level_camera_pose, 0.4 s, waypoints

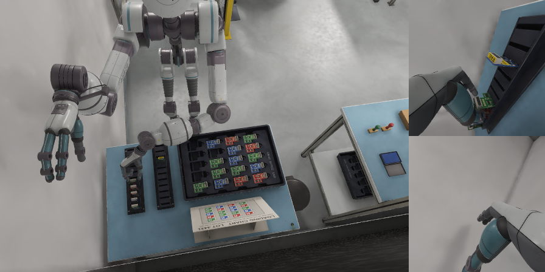R -343 678 210, 4 59 -81, 2 -81 -58, 119, tips 21 -14 152, 30 130 154, 6 130 154. L -380 1489 382, 12 69 -71, 99 -1 15, 26, tips 22 -26 153, 22 -90 155, 9 -55 93. Base. Camera 1582, 2 92 40, 100 -2 0
R414669302504559419502419442119t500500500i500500500m500500500 L405872345512569429599499515026t500500500i500500500m500500500 B500500500

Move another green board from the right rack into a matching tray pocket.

R414670302 L405873345512569429599499515024t500498500i500503500
